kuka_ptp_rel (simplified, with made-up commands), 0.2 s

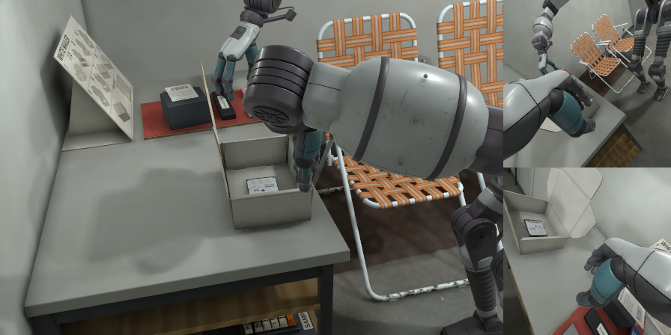R joints 126 66 -121 109 75 -31 19, 710 -309 934, 4 2 -100, 85 52 5, 58, tips 22 18 153, 30 96 155, 6 96 155. L joints 83 45 -49 82 109 -98 -79, 711 255 997, -4 -8 -100, 39 91 -9, 33, tips 22 -31 153, 30 -85 155, 6 -85 154. Torso joints 473. Base. Camera 956 1006 1470, -17 -85 -50, -97 23 -6

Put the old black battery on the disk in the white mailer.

R: PTP_REL {A1 2.34, A2 3.84, A3 -1.57, A4 -0.52, A5 -5.12, A6 -1.13, A7 7.76}
R: GRIP(47.8)
R: SET_thumb({thumb_x 0.0, thumb_y -1.5, thumb_z 0.0})
R: SET_index({index_x 0.0, index_y -0.2, index_z 0.0})
R: SET_middle({middle_x -1.0, middle_y -1.9, middle_z 0.0})
L: PTP_REL {A1 0.44, A2 0.21, A3 0.26, A4 0.55, A5 0.16, A6 -0.13, A7 0.46}
L: GRIP(33.0)
SET_torso({t1 -3.4})
